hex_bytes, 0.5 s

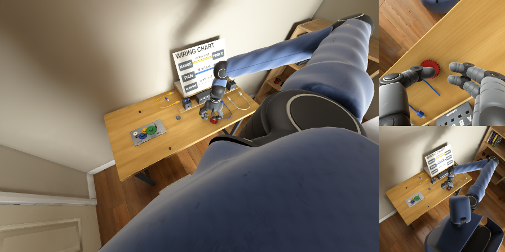R 143 743 532, -3 100 0, -97 -3 24, 27, tips 0 -25 159, 15 24 160, -15 24 160. Base. Camera 794, 0 85 53, 100 0 0

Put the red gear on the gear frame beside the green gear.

72B66B8B28017F9876D27800800800800800800800800800804801803
